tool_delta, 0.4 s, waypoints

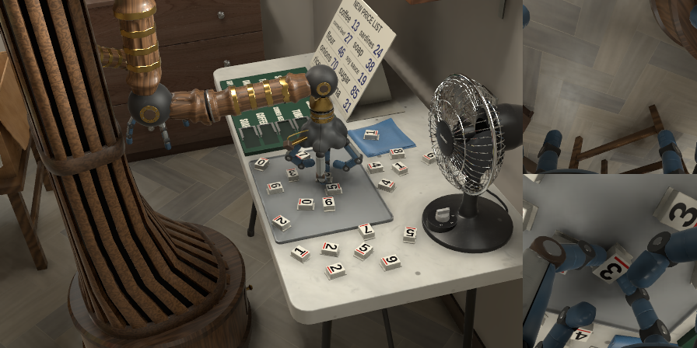R 88 1011 1377, 1 100 0, 20 -1 98, 24, tips 0 -19 177, 34 0 132, 0 25 180, -34 0 132. L -477 1207 1982, 0 100 0, 44 0 -90, 195, tips 0 110 179, 110 0 179, 0 -110 179, -110 0 179. Base. Camera 1774, -5 58 81, 100 8 0

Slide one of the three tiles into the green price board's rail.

R501499501501500500484t500512495i500500500m499498501r500500500 L500500500 B500500500
